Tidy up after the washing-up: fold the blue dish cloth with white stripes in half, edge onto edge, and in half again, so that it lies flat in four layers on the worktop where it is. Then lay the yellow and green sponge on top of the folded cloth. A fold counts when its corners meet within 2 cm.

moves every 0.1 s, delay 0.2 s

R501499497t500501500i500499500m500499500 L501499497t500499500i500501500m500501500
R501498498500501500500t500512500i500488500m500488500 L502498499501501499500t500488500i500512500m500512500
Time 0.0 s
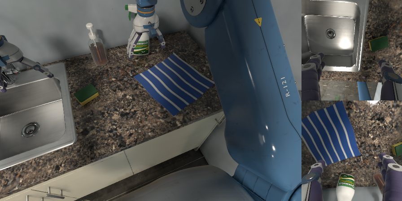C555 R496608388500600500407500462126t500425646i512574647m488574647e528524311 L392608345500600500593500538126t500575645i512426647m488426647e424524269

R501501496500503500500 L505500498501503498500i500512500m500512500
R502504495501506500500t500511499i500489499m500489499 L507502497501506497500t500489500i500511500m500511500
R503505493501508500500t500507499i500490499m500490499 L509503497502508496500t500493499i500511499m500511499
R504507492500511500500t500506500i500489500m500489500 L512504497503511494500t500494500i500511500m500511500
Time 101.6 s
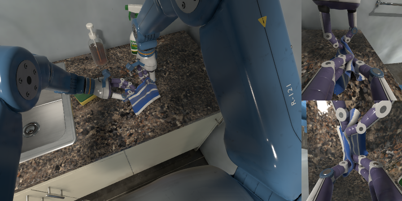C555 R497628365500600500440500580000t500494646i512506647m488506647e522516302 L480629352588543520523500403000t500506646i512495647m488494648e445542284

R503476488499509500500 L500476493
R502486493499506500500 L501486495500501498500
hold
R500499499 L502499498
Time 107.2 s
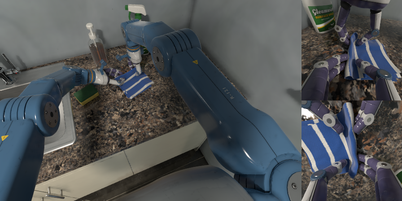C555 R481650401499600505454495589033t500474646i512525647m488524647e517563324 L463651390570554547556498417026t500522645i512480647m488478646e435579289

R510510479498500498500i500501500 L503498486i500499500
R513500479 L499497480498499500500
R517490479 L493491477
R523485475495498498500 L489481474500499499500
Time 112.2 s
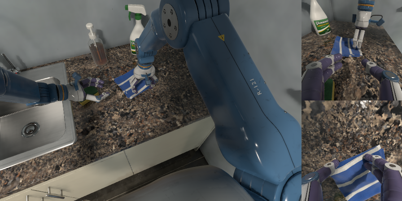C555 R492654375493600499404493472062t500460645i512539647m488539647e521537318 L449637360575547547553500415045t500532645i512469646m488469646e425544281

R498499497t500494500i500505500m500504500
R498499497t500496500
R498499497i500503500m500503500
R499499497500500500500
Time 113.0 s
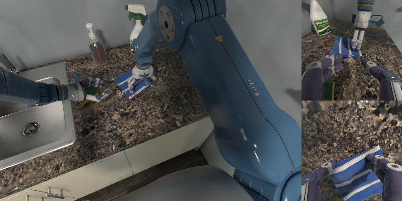C555 R490653375494600498404493472074t500453645i512544647m488544647e519538317 L449637359575547547553500415045t500532645i512469646m488469646e425544281

R501482497
R501488498
hold
hold
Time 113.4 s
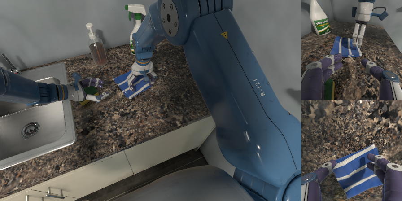C555 R490647375494600499404493472073t500454645i512544647m488544647e520534315 L449637360575547547553500415045t500532645i512469646m488469646e425544282

R500499498
R500500498
R499505499500500499500
R498511501
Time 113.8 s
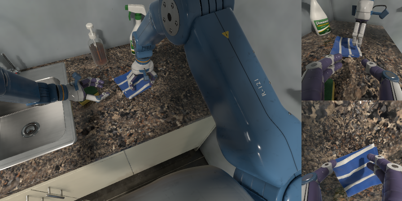C555 R490647375494600498404493472073t500454645i512544647m488544647e520533315 L449637359575547547553500415045t500532645i512469646m488469646e425544281

R498513501500499499500
R499511500
R500509498
R501507497
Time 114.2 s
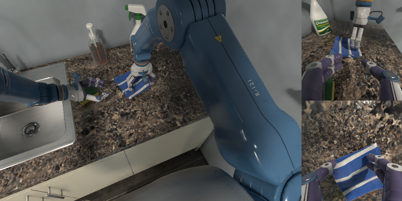C555 R489652376495600498404495472073t500454645i512544647m488544647e519537317 L449637359575547547553500415045t500532645i512469646m488469646e425544281

R501504497
hold
hold
hold
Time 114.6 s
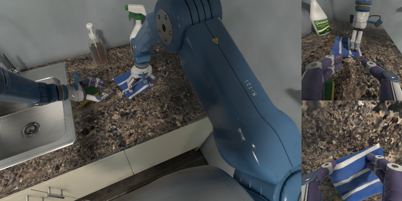C555 R489654376496600498404495472073t500454645i512545647m488544647e518539318 L449637360575547547553500415045t500532645i512469646m488469646e425544282

R499501497t500497501i500502500m500502500
R498501497t500494501i500504500m500504500
R498501497i500504500m500504500
R498501497500500500500t500493500i500506500m500505500
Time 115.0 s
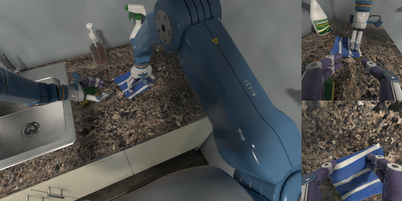C555 R489654376496600499404496472075t500453645i512545647m488545647e518539318 L449637360575547547553500415045t500532645i512469646m488469646e425544282

R498501497t500493500i500504500
R498501497t500494500
Rt500495500i500502500
R500500498
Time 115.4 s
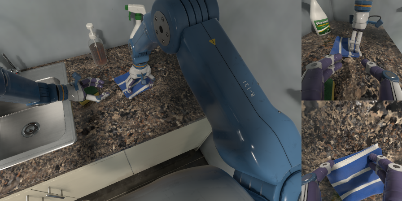C555 R488654376497600499404496472085t500448646i512550647m488550647e517540317 L449637360575547547553500415045t500532645i512469646m488469646e425544282

R500495498i500502500
R500489498t500499500
R500483498i500501500
R501481497t500503500
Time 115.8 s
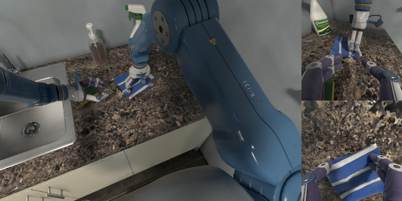C555 R488653375496600499404496472090t500444646i512551647m488550647e517539317 L449637360575547547553500415045t500532645i512469646m488469646e425544281

R501487497t500503500i500499500
hold
R500499498t500502500
hold
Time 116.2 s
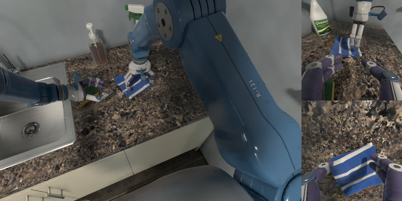C555 R488647376496600499404496472088t500446646i512551647m488550647e518535315 L449637360575547547553500415045t500532645i512469646m488469646e425544282

Rt500505500i500494500m500495500
R502499498501497500500t500511500i500488500m500489500
R505499499501494500500t500511500i500488500m500489500
R508499501501490500500t500508500i500488500m500489500
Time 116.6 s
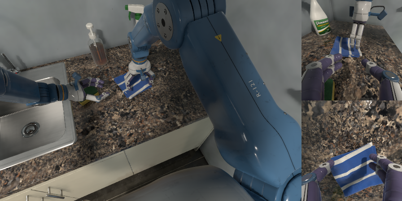C555 R488647375496600499404496471082t500450646i512548647m488548647e518535315 L449637359575547547553500415045t500532645i512469646m488469646e425544281

R511499503501486500500t500505500i500494500m500490500
R512499504501483500500t500504500i500495500m500495500
R513499504501482499500t500504500i500495500m500495500
R513499504501482499500t500505500
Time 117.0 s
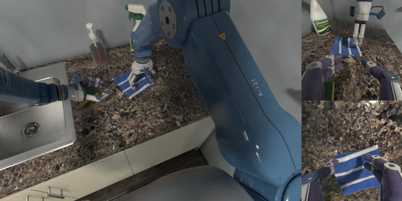C555 R491648377496600499410496456059t500460646i512536647m488535647e519535316 L449637359575547547553500415045t500532645i512469646m488469646e425544281

R514499504501482499500t500505500
R514499504501482499500t500504499i500497499m500497499
R514500504501482499500t500508498i500493498m500493498
R513500504501483499500t500501500i500501500m500500499
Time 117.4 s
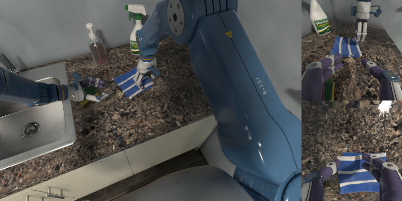C555 R496648380498600500425498434050t500465646i512532647m488532647e523535318 L449637360575547547553500415045t500532645i512469646m488469646e425544281

R512499503501483499500i500502501m500502501
R511499502501486499500
R509499501500489499500
R506499500500492499500
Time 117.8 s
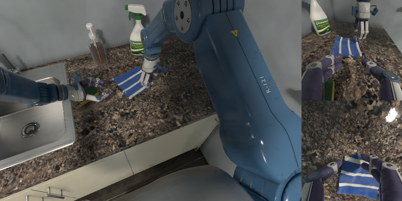C555 R501648382499600500443499418046t500468645i512531647m488531646e526536319 L449637359575547547553500415045t500532645i512469646m488469646e425544281

R504499500500495499500
R503499499
hold
R501499498501500500500
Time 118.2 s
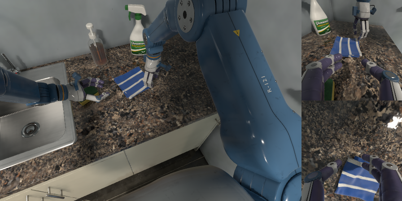C555 R503648383500600500452500412048t500467646i512532647m488532647e528536320 L449637359575547547553500415045t500532645i512469646m488469646e425544281

hold
hold
R502506496500498500500t500501500i500499500m500499500
R503513496500496500500t500505499i500496499m500496499
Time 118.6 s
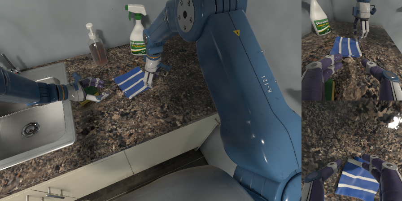C555 R504648383500600500452500412048t500467646i512532647m488532647e528536320 L449637360575547547553500415045t500532645i512469646m488469646e425544281

R503515496t500501500i500499500m500499500
R501511498t500505499i500496499m500495499
R501506497t500499500i500500501m500499500
Rt500500501i500500501
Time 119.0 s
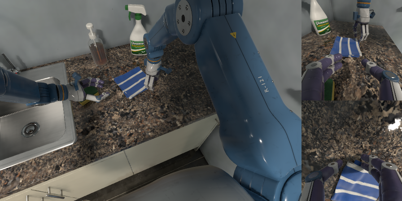C555 R504653382500600500455500411043t500470645i512530646m488530647e528538321 L449637359575547547553500415045t500532645i512469646m488469646e425544281

R500499497500497501500t500503500i500497500m500497500
R499499498500495500500t500504500
R499499498500493500500t500508498i500492498m500494499
R499499497500493500500t500504500i500496500m500496500
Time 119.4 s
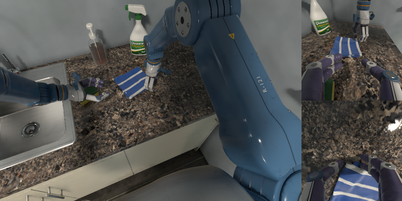C555 R504654382500600500458500409039t500471646i512528647m488527646e528539322 L449637360575547547553500415045t500532645i512469646m488469646e425544282

R499499496500492500500t500505499i500496499m500496499
R498499497501491500500t500513496i500490498m500490498
R498499497501490500500t500524490i500481494m500482494
R499499497500490500500t500525489i500479493m500480493
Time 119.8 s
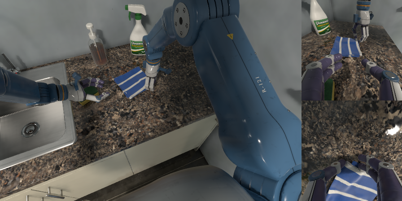C555 R503654382500600500468500405028t500478645i512523646m488523646e527539321 L449637359575547547553500415045t500532645i512469646m488469646e425544281

R499498497500489500500i500484494m500484494
R499499497500488500500t500505500i500493499m500493499
Rt500499503i500499501m500497501
R500499497500497500500t500495505i500503503m500500502
